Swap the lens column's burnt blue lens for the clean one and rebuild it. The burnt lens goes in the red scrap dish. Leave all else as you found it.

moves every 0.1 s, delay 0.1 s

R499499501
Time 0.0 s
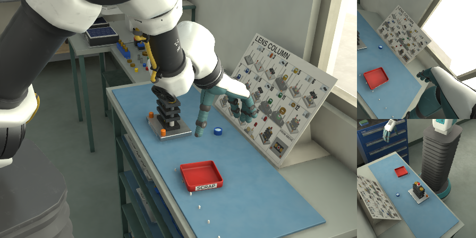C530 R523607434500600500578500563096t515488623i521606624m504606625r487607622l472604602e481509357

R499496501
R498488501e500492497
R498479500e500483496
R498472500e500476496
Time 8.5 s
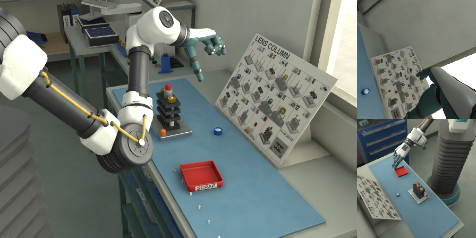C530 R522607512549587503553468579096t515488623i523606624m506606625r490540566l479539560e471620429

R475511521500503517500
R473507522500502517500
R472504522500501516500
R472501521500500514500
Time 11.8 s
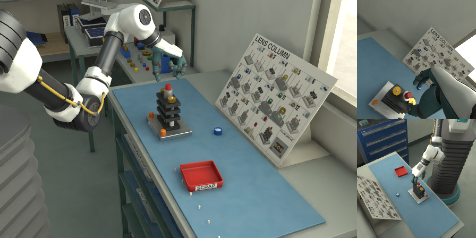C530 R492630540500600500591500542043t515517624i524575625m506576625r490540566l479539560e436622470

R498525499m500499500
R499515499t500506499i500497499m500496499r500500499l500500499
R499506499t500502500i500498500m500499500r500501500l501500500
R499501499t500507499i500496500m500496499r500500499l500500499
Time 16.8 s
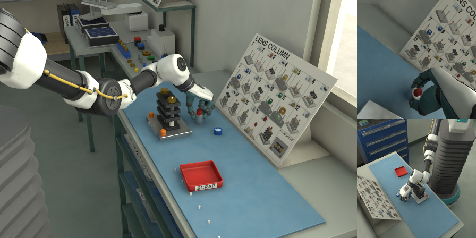C530 R518669549500600500593501537021t515528624i524564625m507565625r490543556l478542551e449613474

Rt500495500i500505500m500505500
Rt500492500i499510500m500509500r500498504l500500503
Rt500495500i500508500m500506500r500499504l500499503
Ri500504500r500498507l501498506
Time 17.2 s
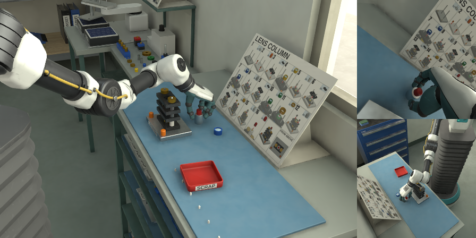C530 R518669549500600500593500537032t515523624i524570625m507570625r490542557l478542552e449613473

hold
Rr500500504l500500503
Rr500500502l500500502
Rr500500502
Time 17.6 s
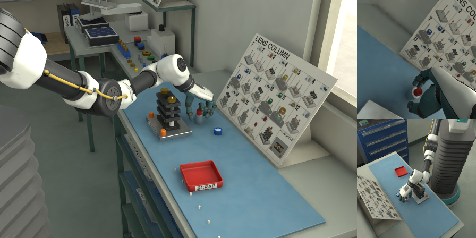C530 R518669549500600500593500537039t515520624i524574625m507574625r490541564l478540557e449613473

hold
Rl500500501
R498494499r500500501
R498487499l500499501
R499477499t500502500i499498500m500499500
R499468499500499500500t501507499i499496499m500497499r500500499l501500499
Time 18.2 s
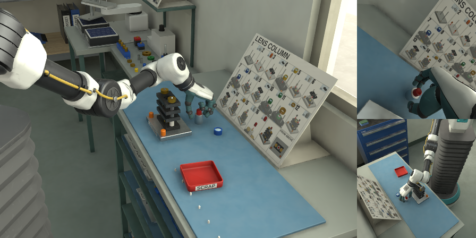C530 R518668549500600500593500537039t515520624i524574625m507573625r490541566l478540559e449613473

R497459498500497500500t500502500i500498500m500499500r500499500l501500500
R493454496500494500500t500507499i500496499m500496499r500500499l501500499
R487452492500491500500t500501500i500500501m500499500r500500501l500500501
R481455487500490500500t500506499i500497499m500497499r500500499l500500499
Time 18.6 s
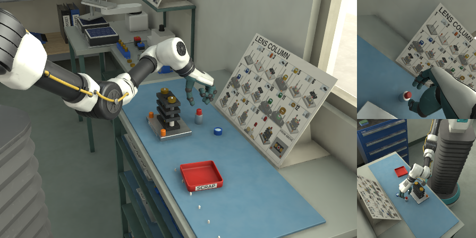C530 R518655548500600500592500540032t515524624i524571625m507572625r490540566l479539559e450614471

R474461482500490500500t500496501i500502501m500501501r500500501l500500501
R466469477499490500500i500501500
R462480474499490500500
R460492473500491501500
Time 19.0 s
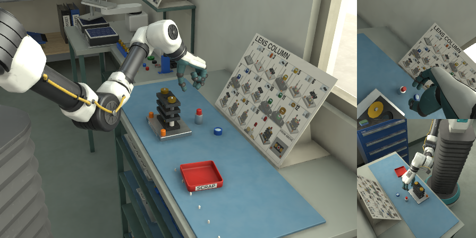C530 R508637542501600500585499553031t515524624i524570625m507570625r490540566l479539560e449620465

R467503478500493501500
R479510487499495501500
R491510494
hold
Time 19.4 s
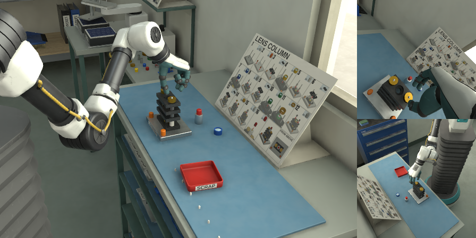C530 R496637533500600500579499561033t515523624i524571625m507571625r490540566l479539560e443628457

R498501500500499500500
hold
hold
R498501499
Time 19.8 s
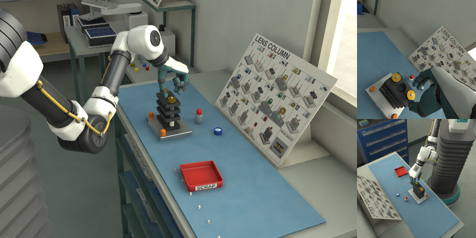C530 R495639533500600500578500563033t515523624i524571625m507571625r490540566l479539560e442629456

R498505499
R498508499
R499509499t500506500i500495500m500495500
R499507499
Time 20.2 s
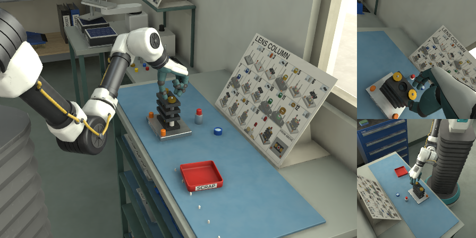C530 R495641533500600500578500563033t515523624i524571625m507571625r490540566l479539560e442629455

R499504499i500495500m500495500
Rt500505500i500495500m500494500
R498500500500497500500t500499500i500495500
R499499500500478500500t500501500i500499500m500499500
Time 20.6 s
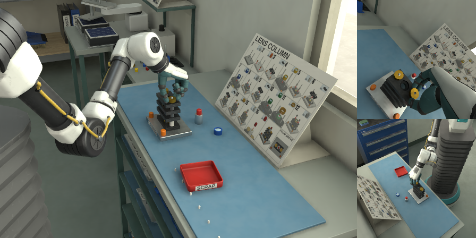C530 R495644533500600500578500562022t515528625i524565625m507565626r490540566l479539560e442630454

R499499499500456500500t500509498i499497499m499496498r500500499l500500499
R499499499500444500500t501517495i499495498m499493497r500500497l500500497
R499498499501442500500t501522493i499492497m499491496l501500497
R499498499501442501500t499520493i499492497r500500497
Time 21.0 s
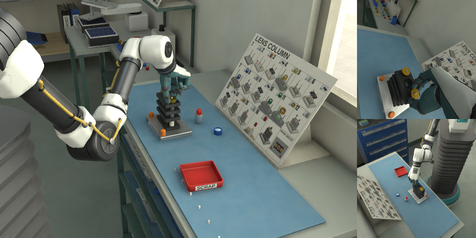C530 R495644533500600499540501592020t517529625i523563625m506564625r490540565l479539559e452628447

R499497500501441501500t498520493i499491497m500490496r500500497l501501497
R500497501500441501500t498519494
R499497501501442501500r500500497
R499497501501445501500t497519494r500500497l500500498
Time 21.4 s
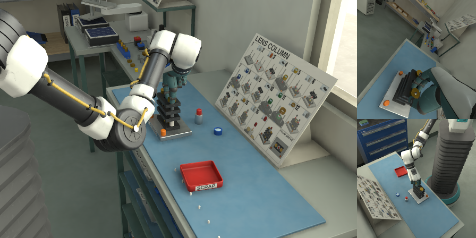C530 R495644533500600499463501593018t518530624i524563625m505564625r490540561l479540555e467619447

R499497501501448500500
R499497501501460500500r500501497l500500498
R498497501500477500500t497517495i499493498m500491497
R499497501500493500500t499507498i499497499m500496499r499500500
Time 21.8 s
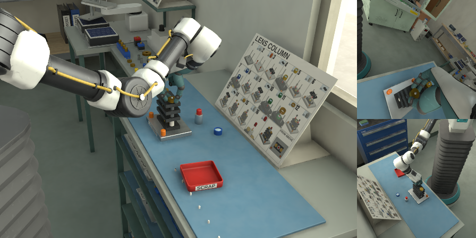C530 R496644533500600500413500549018t517530624i524563625m506564625r491540558l479540553e468606464

R499497501500504500500t500499500i500501500m500501500r500499502l500500501
R499498501500521500500t500498500i500503500m500503500
R499498500500537500500t500496500i500505500m500505500
R498498499500549500500t498495500i500506500m500506500r500500502l500500502
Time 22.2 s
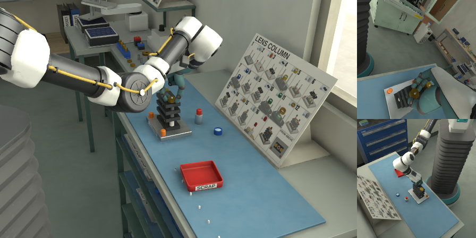C530 R496644533500600500415500552023t518527625i524565625m506565626r490540559l479540553e468607463

R498498499501555500500t498495500
R497498499501558500500t498497500r500500502
R497498499501557500500t499499500r500500502l500500502
R497498500500558500500t499500500
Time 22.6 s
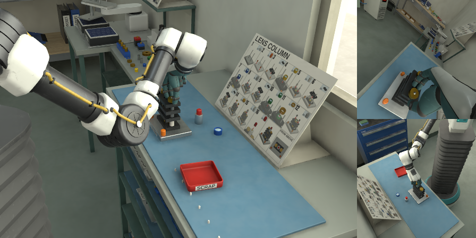C530 R496644533500600500470500595033t516522625i524571625m506571626r491540561l478540555e466619446

R499498501500558500500r500500502
R499499501500559499500r500500502l500500502
R499499500499558499500
R498499500499559499500r500500502
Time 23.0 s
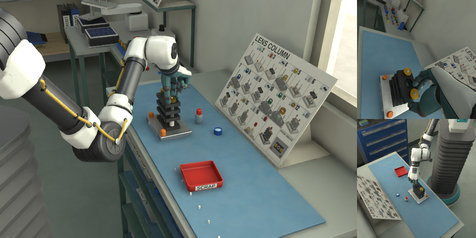C530 R496644533499600501547500588034t515522625i524571625m506571626r491540563l478540557e451629447

R498499500499560500500l501499502
R498499500498560500500t500506500i499496500m501495500r499500502
R499499500498561500500
R498498500498559499500i500496500m500494500
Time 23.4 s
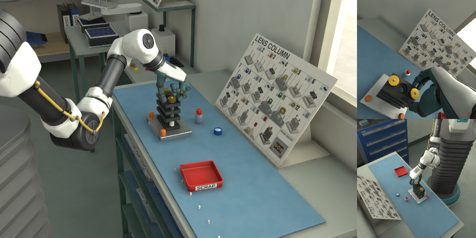C530 R495644533499600501597501526032t515523625i524570625m506570626r490540566l479539559e436628461

R498498500498556499500t500505500i500496500m500494500
R498497499498545499500t500500499i500496501m500494500
R498497499499529500500i500496500m500499499
R498497499500514500500t501499500i500495500
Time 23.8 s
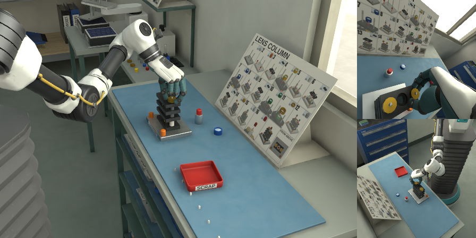C530 R496644533500600500589500454022t514527625i524565625m507565626r490540566l479539560e436616476

R498498499500501500500t501503499i500498499m500495498
R498498499499486500500t501511498i499495498m500492498r500501498l500501498
R497498499499468501500t501516496i499493497m499490497r500500497l501500497
R498498500500454501500l501500497
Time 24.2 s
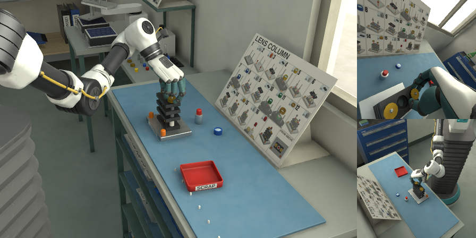C530 R496644533500600500586500449021t515527624i524563625m507564626r490540566l479539560e436615477

R498498499501445500500i499492498r500500497l501500497
R498498499501440499500t500515496i498491498m500490496r500500497
R498498499500438499500t500517495m500489496l500500498
R499498499500440500500t500518494i498490496m500489495r500500497l500500498
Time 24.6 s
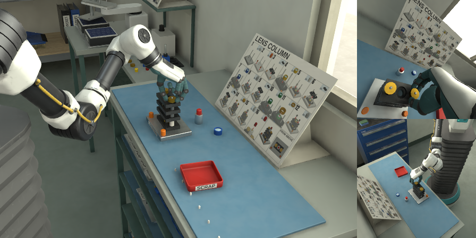C530 R495644533500600500598500518019t516529624i524562625m506563626r490540562l479539556e435626464

R499498499500440500500i498490496l500500498
R499498499501442500500r500501497l500501498
R499498499501442501500
R499498499500442501500
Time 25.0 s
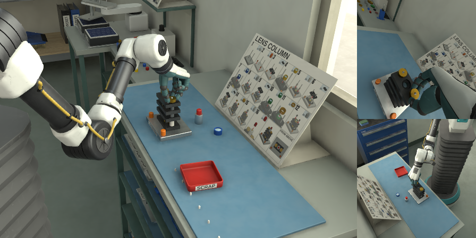C530 R495644533500600499562500578018t516529624i523562625m506562625r490540559l479539554e448629449

R499498499500442501500t499519494i499491497m500490496r500501498l500501498
R499498500500443501500
R499498499500442501500
R499498500500443501500t498519494r500502499l500501499
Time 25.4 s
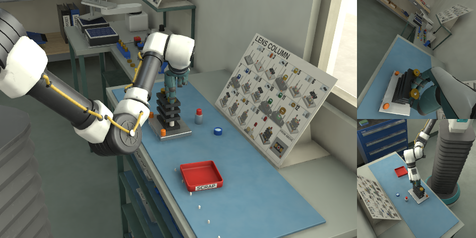C530 R495644533501600499478501598018t516528624i524562625m506562625r490541557l478541551e465621446

R500498500500445501500
R500498500500449501500
R499498500500460501500
R499498500500479501500
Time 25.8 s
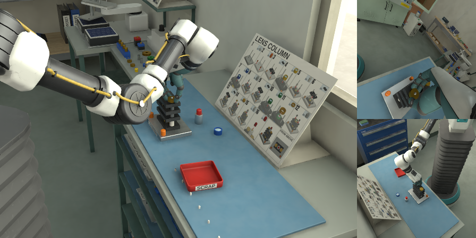C530 R495644533501600500417501556018t516529624i524562625m506562625r490543556l478542550e468608461

hold
hold
hold
R499498500499504500500t498510498i499496499m500495498
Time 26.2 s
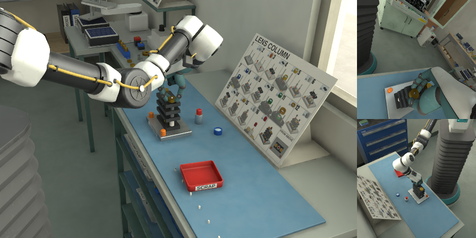C530 R495644533500600501408500540018t516529624i524562625m506562625r490543556l478542550e468603467

R499498500499510500500t501500500i500500501m500499500
R499498500499526500500t500498500i500502500m500502500
R499498499500541500500t500496500i500504500m500504500
R499499498500552500500t499495499i500507499m500509499r500499502l500499501
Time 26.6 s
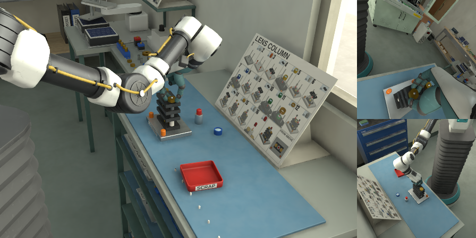C530 R495644533500600500416500554022t517526624i524564626m506563625r490543556l478542550e468607463

R498498498500556500500t499495500i500507500m500507500r500497503l501498505
R498498499500558500500t499498500r500498506l501499504
R497498500501558500500r500499504l501499506
R498499500501558500500t500502500r500500503
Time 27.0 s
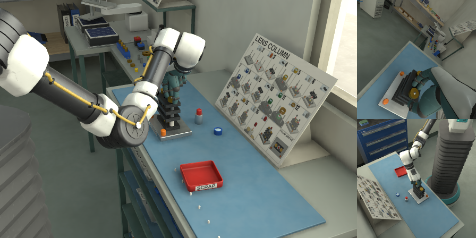C530 R496644533500600499474501596035t515521624i524571625m506571625r490540559l478540554e466620446

R499499500500559500500t500501500r500500502l500499504
R499499500500559500500r500500502
R499499500499558499500r500500502
R499499500498559499500r500500502
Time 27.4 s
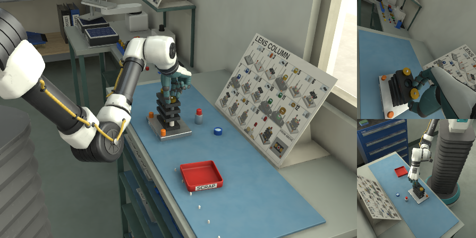C530 R495644533499600501551500586034t515522624i524571625m506571625r490540563l478539559e450629448

R498499500498559499500t500501500i499499500m500499500r500500503
R498499500499560500500t500505500i499495500m500495500
R498499500499560500500
R499498500498559500500t500504500i500495500m500495500
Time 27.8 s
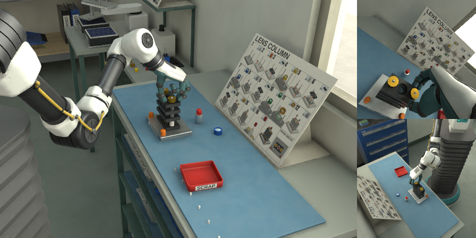C530 R496644533499600501595500532033t515523624i524571625m506570625r490540566l478539559e436627462

R498498499498555499500t500504500i500496500m500495500
R498497499498543499500t500499500i500496500m500495500
R498497498499526500500i500495500m500500499
Rt500502500i501500500m500498499
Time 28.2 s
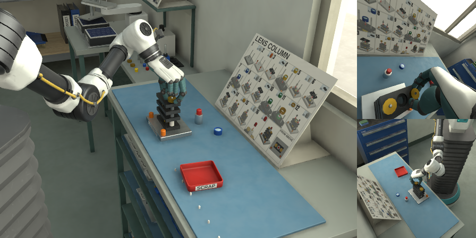C530 R496644533500600501590500457022t515527624i523565625m506565626r490540566l478539559e436616477

R498497499499499500500t501507499i500498499m500496498r500500499
R498498499499482500500t501510498i499498499m500495499r500500497l501500497
R498498500500465500500i499496499
R498498499501451500500t500508498m500495499r500500497
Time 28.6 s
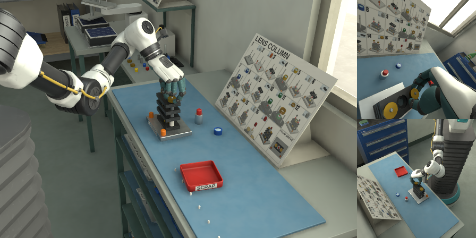C530 R496644533500600500585500447021t515527624i524563625m506564625r490540566l478539559e436616477

R499498499500444500500r500500497l501500498
R499498499500440500500i499495498m500494498l500500498
R499498500500439500500t499509498r500500497l500500498
R499498500501440500500t499510497i499494498r500500497l500500498
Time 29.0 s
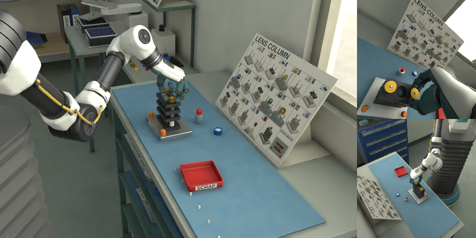C530 R496644533499600500598501522020t516528624i524563625m506563625r491540562l479539555e436627463

R499498499501441500500t499511497l500501498
R499498499501442500500r499501497l500501498
R499498499500443500500t498511497i499495499l500501498
R499498499500442501500
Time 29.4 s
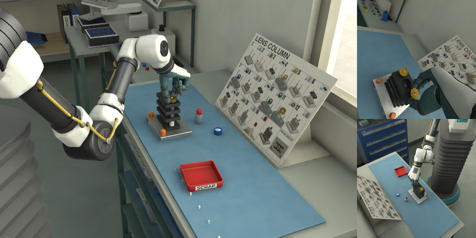C530 R496644533500600500551500586020t516528624i524563625m506563625r490540558l479540553e450629448

R499498499500442501500
R499498499500442501500m500494498r500501499l500501499
R499498499500443501500
R500498500500442502500
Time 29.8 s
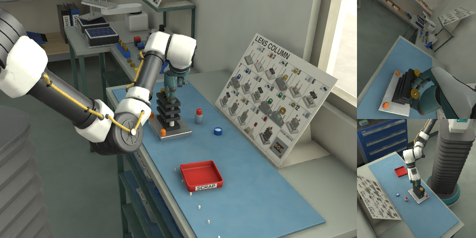C530 R495644533501600499475501597020t516528624i523563625m506563625r490541557l478541551e465620446

R500498500500445501500r500502499
R499498500500452501500
R499497499500468501500
R499497499499484501500t498507498i500497499m500496498
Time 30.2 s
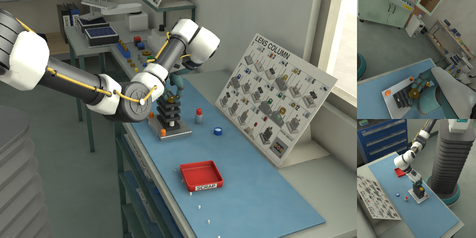C530 R495644533501600501416500554019t516528624i524563625m506562625r490543556l478542551e469608462

R499498499499497500500t499502500i500499500m500499500r500499500
R499498499499510500500t500498500i500501500m500502500
R499498499499528500500t500496500i500504500m500504500
R499498499499544500500t500494500i499507500m500508500r500500501l500500501
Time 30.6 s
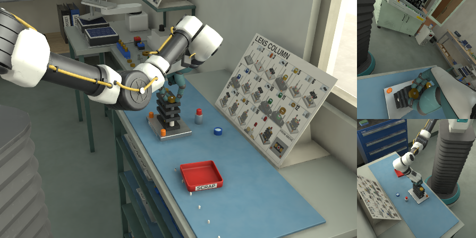C530 R496644533500600500411500546022t516527624i524564625m507564626r490542556l478542551e468605465

R499498498500553500500i499506500r500499502l500499503
R498498498501557500500t499498500i500504500m500504500r500498506l501497504
R497498499501558500500t499500500r500499504l501498505
R497498500500558500500l500499503
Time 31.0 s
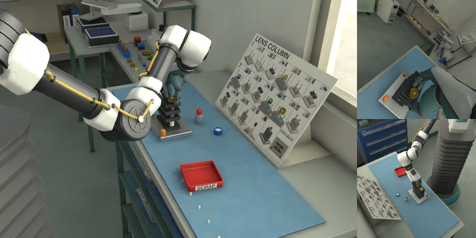C530 R496644533500600499459501591034t516522624i523571625m507571626r490541558l478540553e468618448

R497499501500558500500r500500502l500500502
R498499501500558500500l500500502
R499499500500559500500r500500502
R499499500499558499500r500500502l501500502
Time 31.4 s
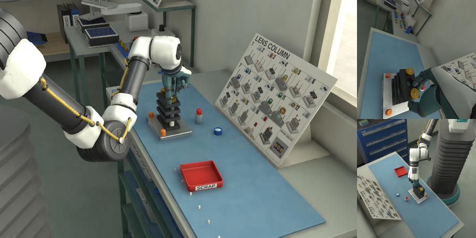C530 R495644533499600500536500593034t515522624i524571625m507571625r490540562l478539557e454628446

R499499500499559499500r500500502
R498499500498561499500r500500502l501500502
R498499500498562500500r500500502l500500501
R498498500498561500500t500504500i500496500m500496500
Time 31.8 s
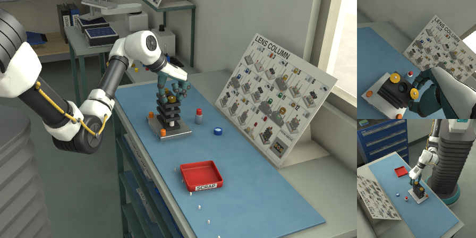C530 R496644533499600501588500548034t515522624i524571625m507571625r490540564l479539559e438629459

R498498500499557500500t500505500i500495500m500495500
R498497499499553499500t500505500i500495500m500495500
R498497499498539499500t500504500i500495500m500495500
R498497499499524500500t500504500i500495500m500495500
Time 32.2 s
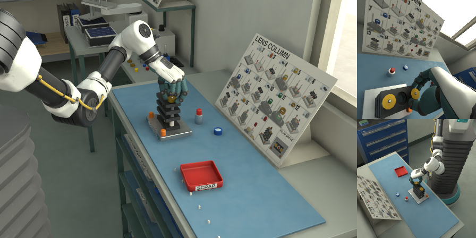C530 R496644533500600501595501469026t515526624i524567625m507567625r490540566l479539560e435618474

R498498499499510500500t500499500i500495500m500495500
Rt501501500i500499500m500498500
Rt501506498i499498499m500497498
Rt501512497i499497499m499496498r500500497l500500498
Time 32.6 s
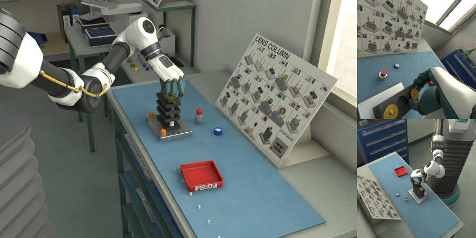C530 R496644533501600500582499442022t514526625i524563626m507564626r490540566l479539560e437613479

Rt502514496i499495498m499494497l501500497
Rt501512497r500500497
R499497499500499500500i499494498r500500497l501501497
R499498499501482501500r500500497
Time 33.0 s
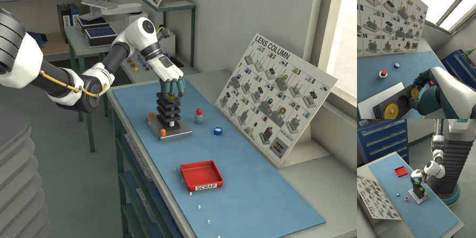C530 R496644533500600499582499442020t515529624i524563625m506564625r490540563l479539557e436613479

R499498499501459501500r500500497l500500498
R498498499501444500500r500500497l500500498
R498498499500439499500
R499498499500439499500r500501497l500501498
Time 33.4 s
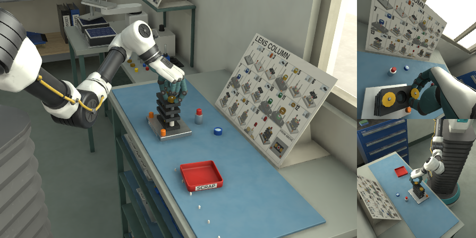C530 R496644533499600500599501484019t515529624i524563625m506563625r490540560l479539554e435622470

R499498499500440500500
R499498499500440500500
R499498500501441500500t498511497r499501499l500501499
R499498500501442500500
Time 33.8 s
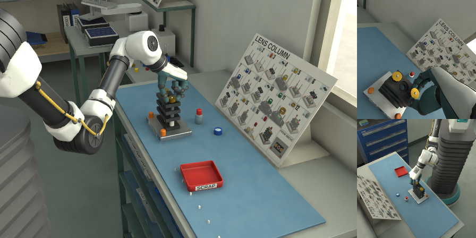C530 R495644533500600499584501554019t516529624i524563625m506563625r491541557l479540552e442630454

R499498499500442501500
R499498499500442501500r500501499l500501499
R499498500500442501500
R499497500500442501500
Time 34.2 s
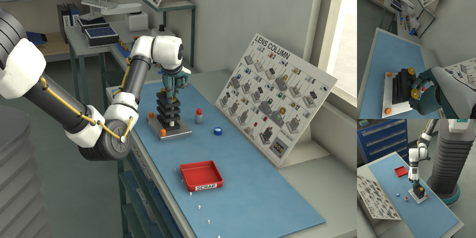C530 R495644533501600499510501599019t515529624i524563625m506563625r490542556l478542551e460625444

R500497499500442501500
R500498500500444501500
R500498500500445501500
R499497500500455501500
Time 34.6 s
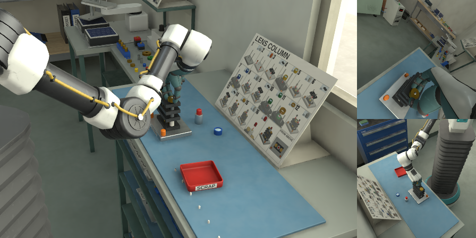C530 R495644533501600500436501577019t515529624i524563625m506563625r490543556l478542551e468614454

R499497500500471501500
R499497499499487501500t498506498i500497499m500497499
R499497499499499501500t500501500i500499500m500499500
R499498499499514500500t500498500i500502500m500502500
